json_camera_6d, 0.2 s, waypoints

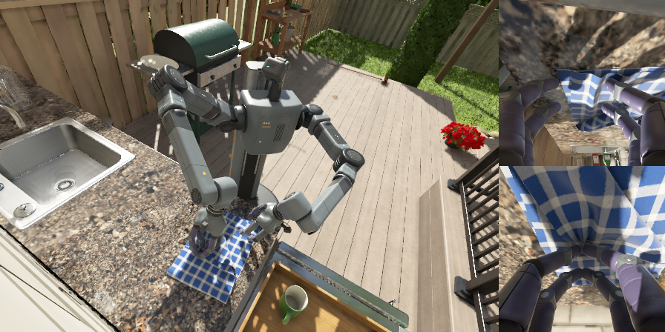R -175 304 854, -33 86 40, 86 45 -24, 0, tips 22 -8 176, 22 10 176, -22 6 177, -22 -6 177. L 7 245 957, -55 44 71, -43 58 -69, 70, tips 22 44 176, 22 -45 175, -22 -44 176, -22 44 176. Camera 864, 14 -71 -69
{"right": {"position": [-0.175, 0.304, 0.854], "rotation": [0.386, -0.262, 0.885, 0.861, 0.447, -0.243], "gripper": 0.000, "thumb": [0.022, -0.008, 0.176], "index": [0.022, 0.010, 0.176], "middle": [-0.022, 0.006, 0.177], "ring": [-0.022, -0.006, 0.177]}, "left": {"position": [0.007, 0.245, 0.957], "rotation": [0.717, 0.686, 0.123, -0.432, 0.577, -0.693], "gripper": 0.070, "thumb": [0.022, 0.044, 0.176], "index": [0.022, -0.045, 0.175], "middle": [-0.022, -0.044, 0.176], "ring": [-0.022, 0.044, 0.176]}}

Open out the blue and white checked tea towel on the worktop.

{"right": {"position": [-0.176, 0.306, 0.855], "rotation": [0.385, -0.262, 0.885, 0.861, 0.448, -0.242], "gripper": 0.000, "thumb": [0.022, 0.016, 0.163], "index": [0.022, -0.025, 0.155], "middle": [-0.022, -0.032, 0.153], "ring": [-0.022, 0.032, 0.153]}, "left": {"position": [0.007, 0.246, 0.958], "rotation": [0.715, 0.688, 0.123, -0.432, 0.573, -0.697], "gripper": 0.058, "thumb": [0.022, 0.036, 0.176], "index": [0.022, -0.037, 0.176], "middle": [-0.022, -0.036, 0.176], "ring": [-0.022, 0.036, 0.176]}}
